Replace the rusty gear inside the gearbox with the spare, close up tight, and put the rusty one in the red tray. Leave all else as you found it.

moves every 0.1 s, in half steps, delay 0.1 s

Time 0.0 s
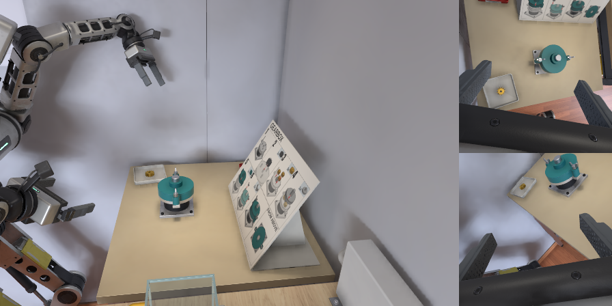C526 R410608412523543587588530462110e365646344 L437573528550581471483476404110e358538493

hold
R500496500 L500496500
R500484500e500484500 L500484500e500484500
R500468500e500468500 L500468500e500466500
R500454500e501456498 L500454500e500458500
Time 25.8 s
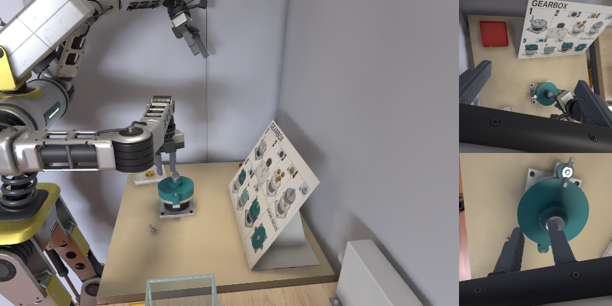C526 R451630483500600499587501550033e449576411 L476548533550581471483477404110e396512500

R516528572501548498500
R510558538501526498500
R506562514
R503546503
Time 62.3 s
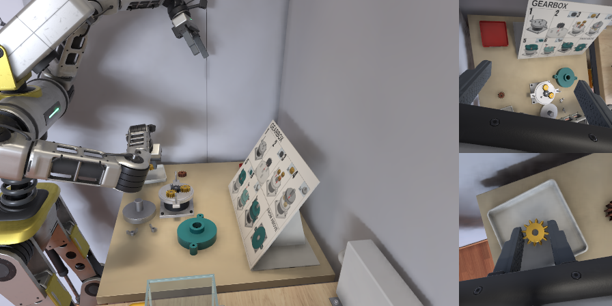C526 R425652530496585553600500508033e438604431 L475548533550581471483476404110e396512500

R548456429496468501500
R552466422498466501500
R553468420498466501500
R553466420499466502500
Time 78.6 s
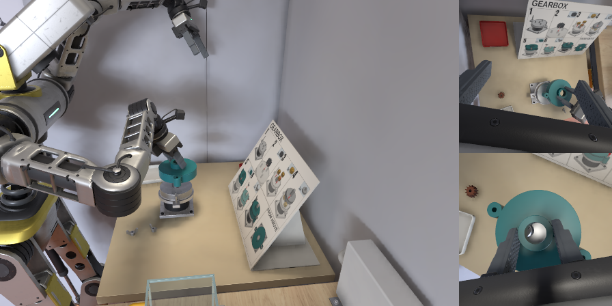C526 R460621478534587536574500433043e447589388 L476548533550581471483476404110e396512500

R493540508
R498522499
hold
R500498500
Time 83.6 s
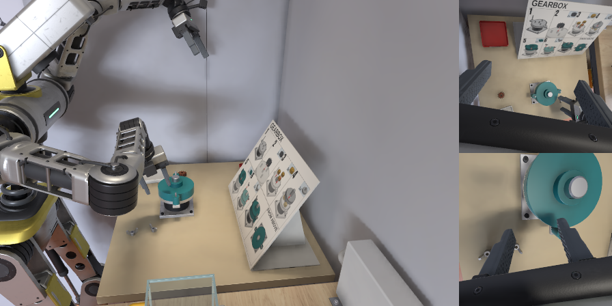C526 R446638466519596522586473544056e447585383 L476548533550581471483476404110e396512500

R475532465478428496500e498488487
R473532465478426498500
R473532465479426500500
R475532465481426501500
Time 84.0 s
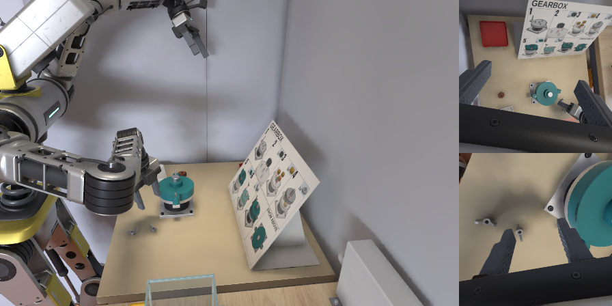C526 R441645458512598514548482586056e446583380 L475548533550581471483476404110e396512500

R475532464483426501500
R473532463484426504500
R475532465486428506500
R478528468488434507500
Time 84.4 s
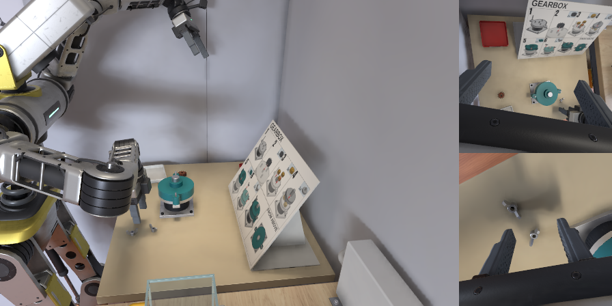C526 R435652450506600506495494600056e446583378 L476548533550581471483476404110e396512500

R482522476490448505500
R488514484495464503500
R494508492498482501500
hold
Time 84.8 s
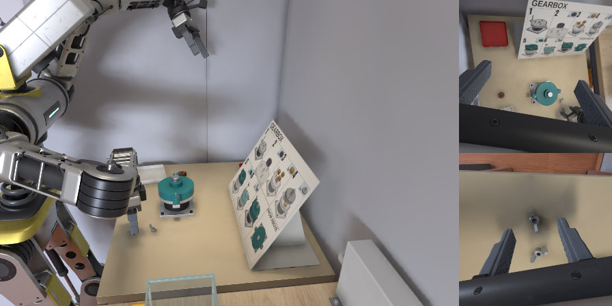C526 R431657445501600500456500590056e445583377 L476548533550581471483476404110e396512500

hold
R499500502500502500474
R498512501
R496522501
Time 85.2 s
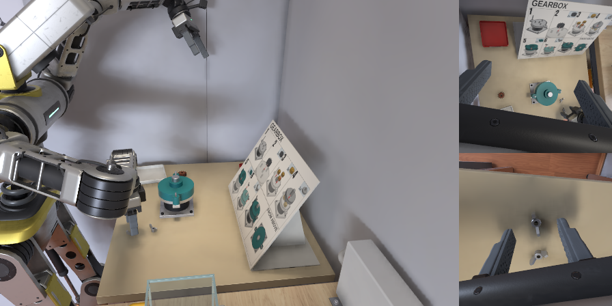C526 R431658445500600500455500589054e445583377 L476548533550581471483476404110e396512500

R496526501
R500524500
R500514500
R500504500
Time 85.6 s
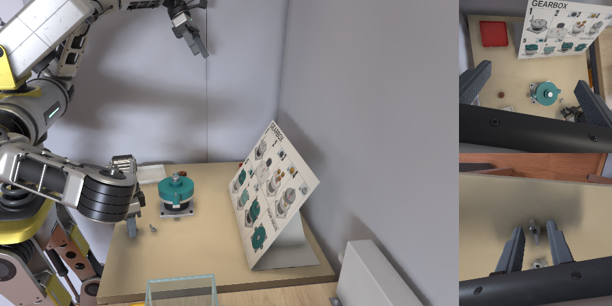C526 R430663445500600500455501589030e445586378 L476548533550581471483476404110e396512500

hold
hold
R500500500499500502470
hold
hold
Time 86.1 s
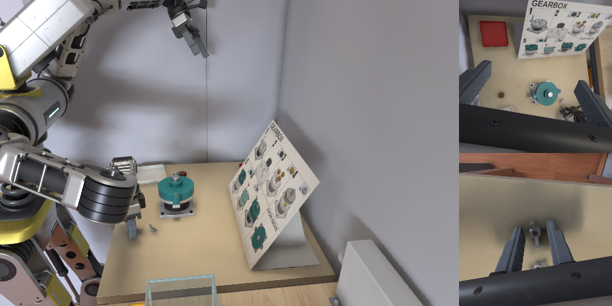C526 R430663445500600500455500589022e445587378 L476548533550581471483476404110e396512500

hold
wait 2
R500478500
R503452505
R512432524e511456512
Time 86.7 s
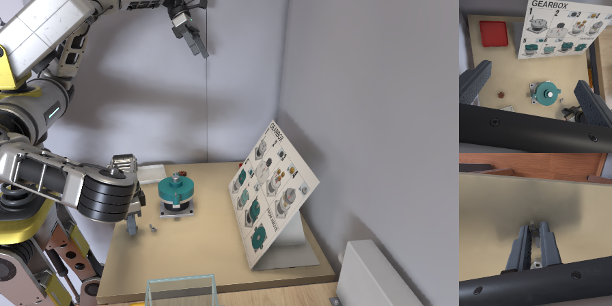C526 R430660445500600500455500589013e445586378 L476548533550581471483476404110e396512500

R522426546500500500500e516454538
R532436570
R540450585
R542456592
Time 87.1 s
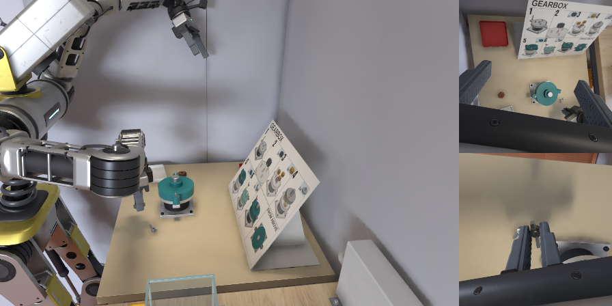C526 R436646457500600500455500589013e448577385 L476548533550581471483476404110e396513500

R544456592
R544456592
R544458592
R542458592
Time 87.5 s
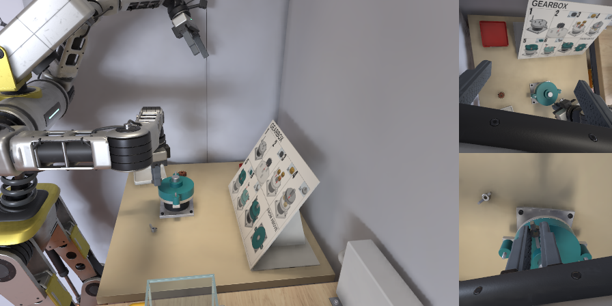C526 R445636477499600499455500589013e450574403 L476548533550581471483476404110e396513500

R542460592502500499500
R538486582
R532514568
R520536539
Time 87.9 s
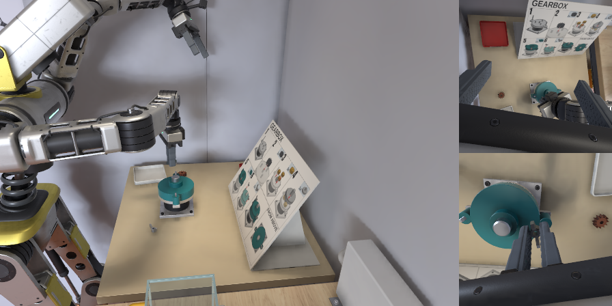C526 R453631495499600500455500589013e447572422 L475548533550581471483476404110e396513500

R509542513
R502530499
hold
hold
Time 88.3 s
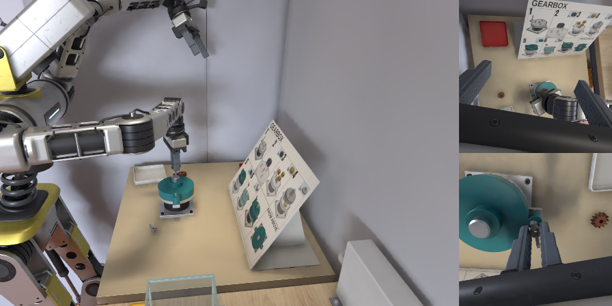C526 R455637499500600500455500589013e446576427 L476548533550581471483476404110e396513500

R500500500
hold
R500504500
R498510499498500499500
R498512499
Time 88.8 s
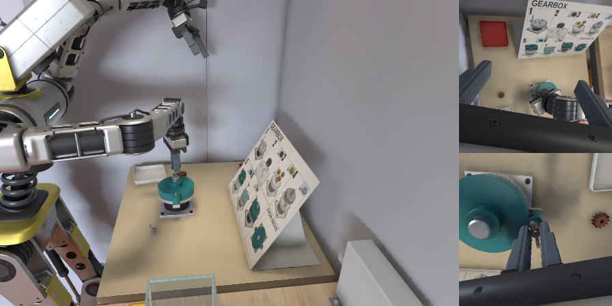C526 R455638499500600500455500589013e446576427 L476548533550581471483476404110e396513500

R500512500
R500510500
R500510500500502500500
R500506500500520500500
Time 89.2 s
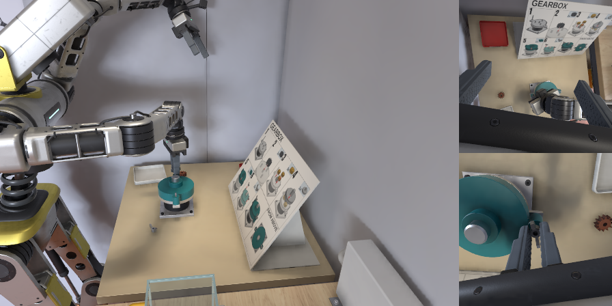C526 R455640499500600499455501589013e445577428 L476548533550581471483476404110e396513500

R502504501500544500500
R502504501500564500500
R502504501500578500500
R502504501500578500500
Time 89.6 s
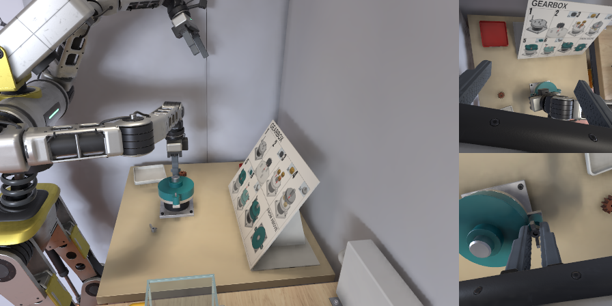C526 R455641499500600499490501599013e445577428 L475548533550581471483476404110e396513500

R502504501501570498500
R502502501500546500500
R502502501500518500500
hold
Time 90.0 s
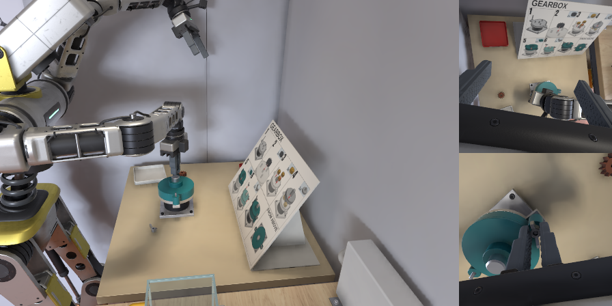C526 R455641499499600499531501595013e445577428 L475548533550581471483476404110e396513500

hold
R502502501500500500531
hold
hold
hold
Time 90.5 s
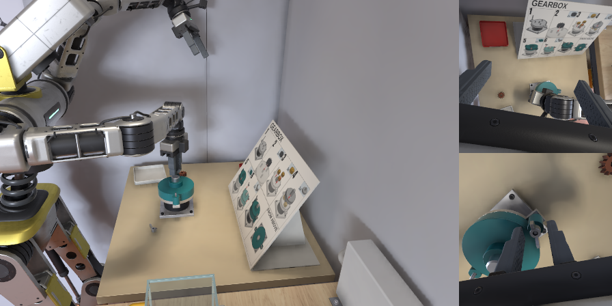C526 R455641499499600499531501595044e445577428 L476548533550581471483476404110e396513500

R501498502
R503494511
R496492520
R480496525500498500500
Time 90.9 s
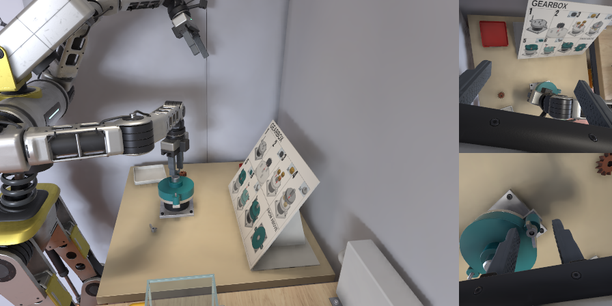C526 R455640500499600500531501595044e445577429 L476548533550581471483476404110e396513500

R475500528
R484500533500496500500
R503500532500496500500
R519500528502496499500
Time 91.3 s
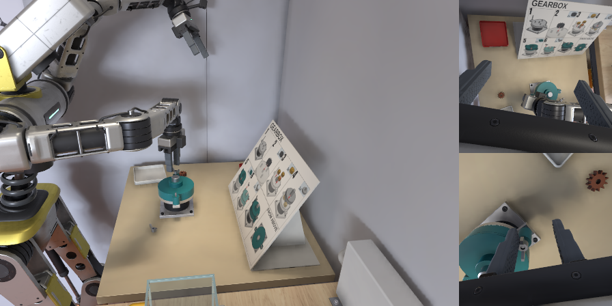C526 R452640506499600499529501596045e442577435 L476548533550581471483476404110e396513500

R532500518502496499500
R543500502500496500500
R542500485500496500500
R535500473500496500500
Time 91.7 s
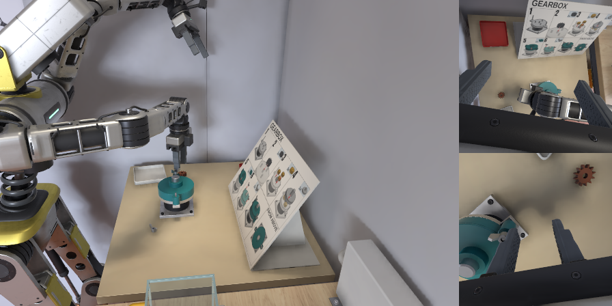C526 R458640509499600500526500596044e439578440 L475548533550581471483476404110e396513500

R518500466500496500500
R498500466500496500500
R479500471498496499500
R466500480498496499500
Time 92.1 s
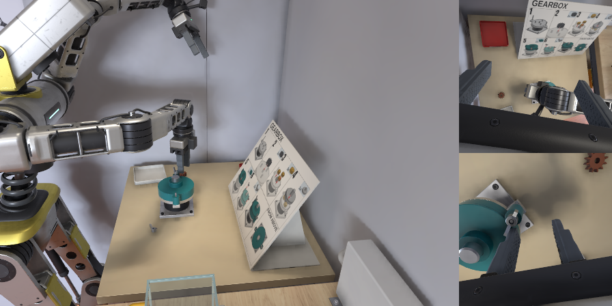C526 R461640503500600500524500597044e443578434 L476548533550581471483476404110e396513500

R457500496500496500500
R453502511500496500500
R461500526499496502500
R478500533499496502500
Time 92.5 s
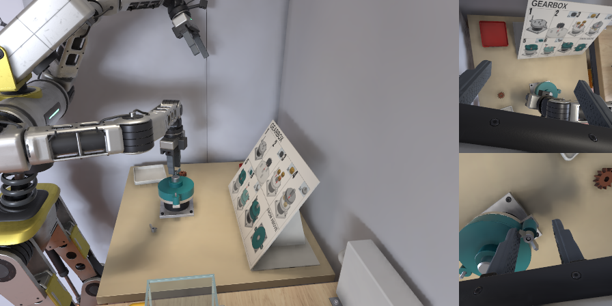C526 R452640502500600500521500598044e444577431 L476548533550581471483476404110e396513500

R498500535500496500500
R516500532500496500500
R531500522502496501500
R542500506502496501500
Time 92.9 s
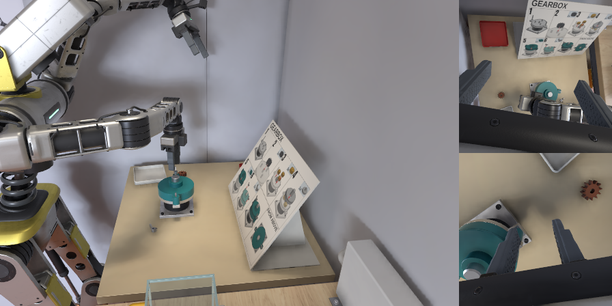C526 R453640509500600499518501598044e441578438 L475548533550581471483476404110e396513500

R545500490500496500500
R538502478501496498500
R520502468501496498500
R501500463500496500500
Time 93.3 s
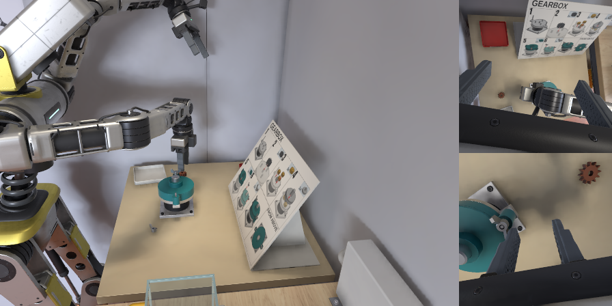C526 R461640507500600500515500599044e440578439 L476548533550581471483476404110e396513500

R484500468498496499500
R469500476498496499500
R457500491498496499500
R452500507499496502500
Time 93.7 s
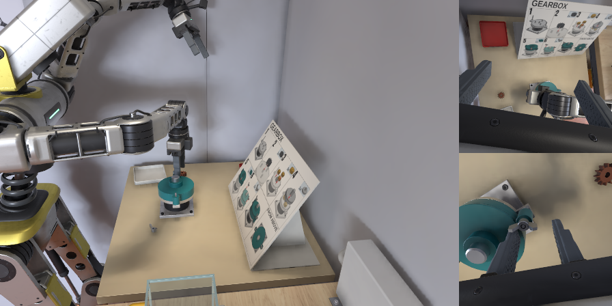C526 R457640501501600500512500599044e444578431 L476548533550581471483476404110e396513500

R458500521499496502500
R476500531500496500500
R494500534500496500500
R513500533499496502500
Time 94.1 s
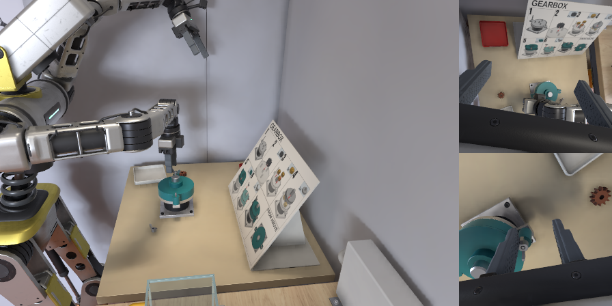C526 R450640505500600499509501600045e443577434 L476548533550581471483476404110e396513500

R528500525500496500500
R541500510501496498500
R545500495502496501500
R541500481500496500500
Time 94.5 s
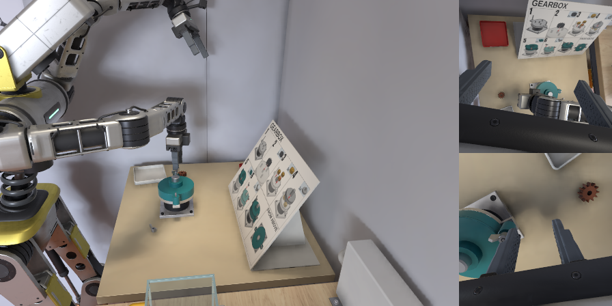C526 R456640510500600499506501600044e440578440 L475548533550581471483476404110e396513500

R526502470501496498500
R504500464501496498500
R487500465500496500500
R471500473498496499500
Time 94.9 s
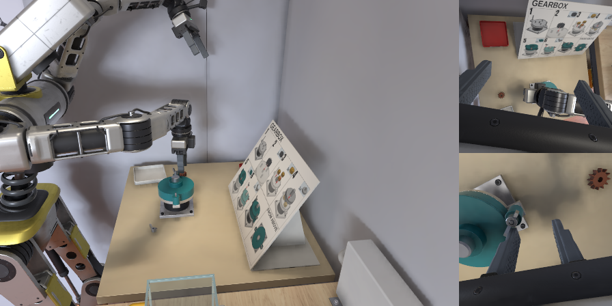C526 R460640504500600500503500600044e442578435 L475548533550581471483476404110e396513500

R458500488498496499500
R453500503499496502500
R458500517499496502500
R473500529500496500500
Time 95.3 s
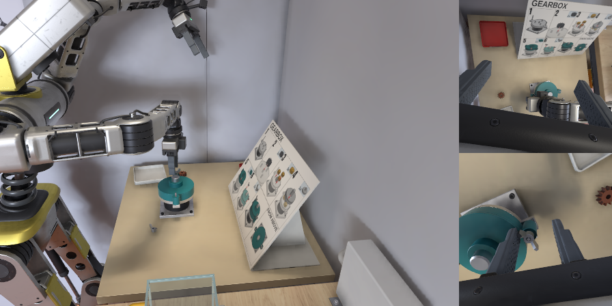C526 R451641502500600500500500600044e444577430 L476548533550581471483476404110e396513500

R492500535500496500500
R511500534500496500500
R526500526502496501500
R540500514502496501500
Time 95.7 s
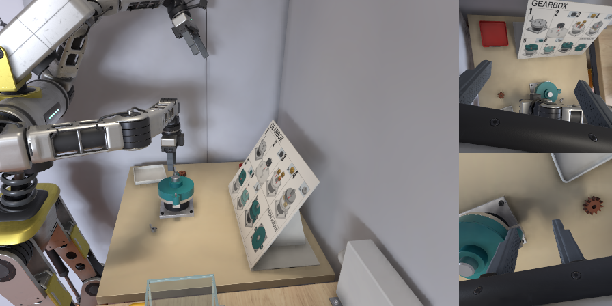C526 R451641509500600499497501600044e441578437 L475548533550581471483476404110e396513500

R544500498500496500500
R542500485501496498500
R526502474501496498500
R508500465500496500500
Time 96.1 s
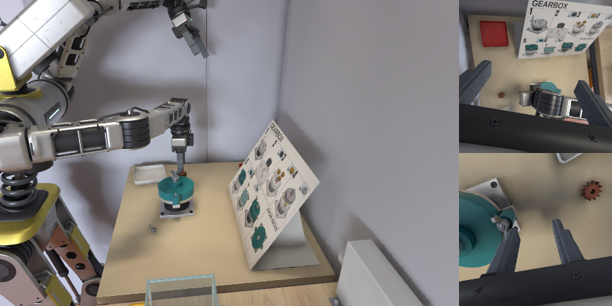C526 R459641508500600500494500600044e440579439 L476548533550581471483476404110e396513500

R492500464498496499500
R476500470498496499500
R469502476
R479504479500498500500
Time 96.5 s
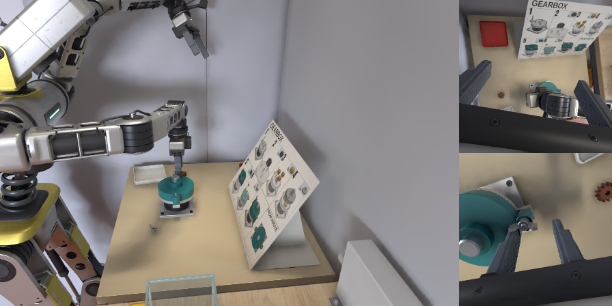C526 R456641501500600500491500600044e444578431 L476548533550581471483476404110e396513500

R492504483
hold
hold
hold
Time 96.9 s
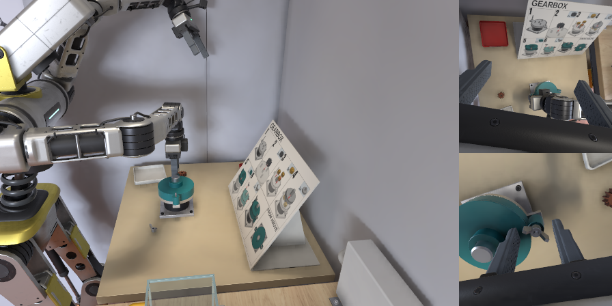C526 R455641499500600500491500600044e445578427 L476548533550581471483476404110e396513500

R500500500500500500460
R500500500500500500460
R500500500500500500460
R500500500499500502494
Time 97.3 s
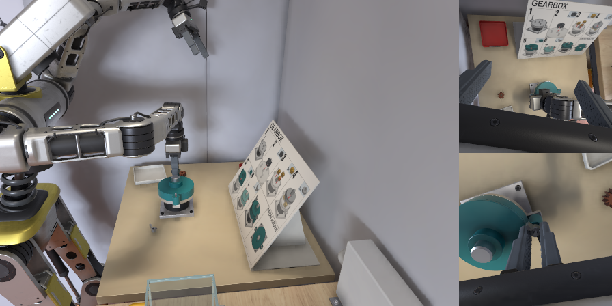C526 R455641499500600500491500600013e445578427 L476548533550581471483476404110e396513500

R500500500499504502494
R500500500500530500494
R500500500500562500500
R500500500500586500500
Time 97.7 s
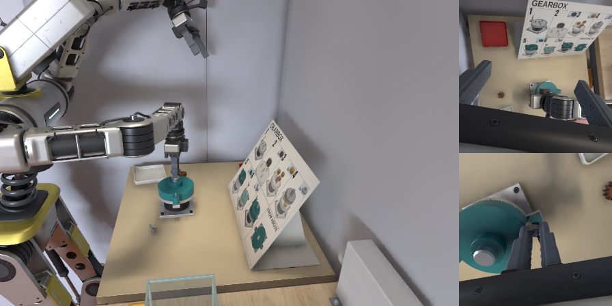C526 R455641499500600500506500600013e445578428 L476548533550581471483476404110e396513500

R500500500500600500500
R500500500498606499500
R500500500498608499500
R500500500500598500500
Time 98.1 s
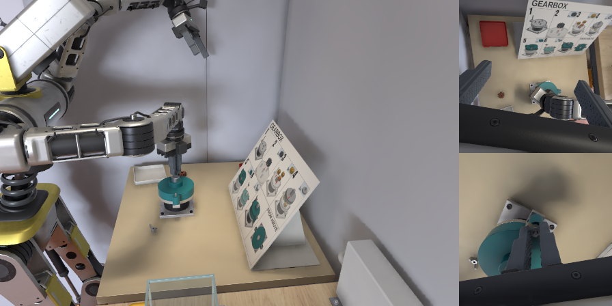C526 R455641499500600500571500570013e445578428 L476548533550581471483476404110e396513500

R500500500500584500500
R500500500500568500500
R500500500500552500500
R500500500500534500500
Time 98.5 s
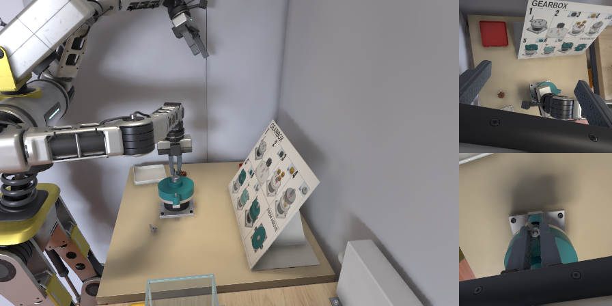C526 R455641499500600500597500523013e445577428 L476548533550581471483476404110e396513500

hold
hold
R500500500500524500500
R500500500500540500500
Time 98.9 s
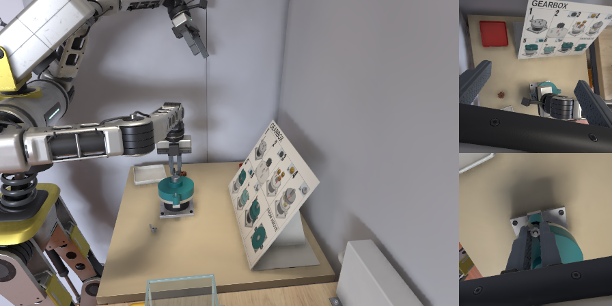C526 R455641499500600500599500513013e445577428 L476548533550581471483476404110e396513500

R500500500500542500500
R500500500500536500500
R500500500499524502500
hold
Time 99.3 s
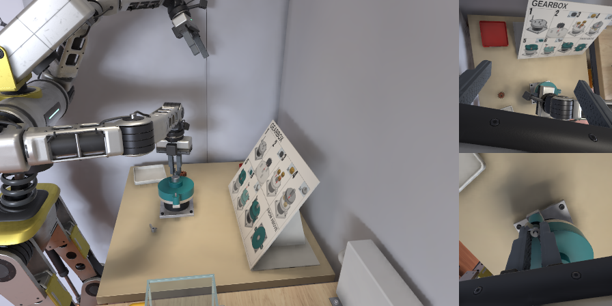C526 R455641499500600500600500491013e445577428 L476548533550581471483476404110e396513500

R500500500500508500500
hold
R500500500500508500525
hold
hold
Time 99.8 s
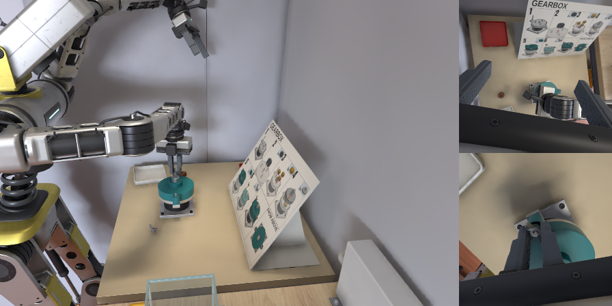C526 R455641499500600500599500488031e445577428 L476548533550581471483476404110e396513500

hold
R500498500
R500478500
R499456496500496500500
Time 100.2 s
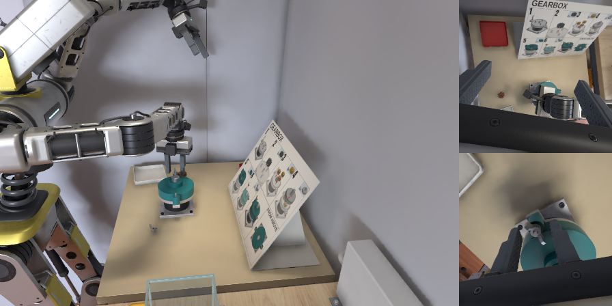C526 R455641499500600500599500486039e445577428 L476548533550581471483476404110e396513500

R493446469500480500500
R487450440500462500500e517460436
R484470414500448500500e519474414
R480492398499438502500e515490398
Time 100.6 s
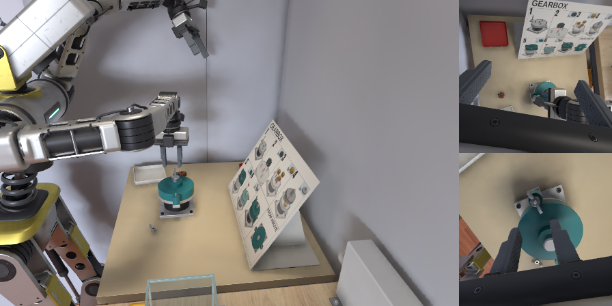C526 R453630490500600500600500506039e447571420 L476548533550581471483476404110e396512500

R478504391499434502500
R478506391499432502500
R478508391498432501500
R477516393498436499500
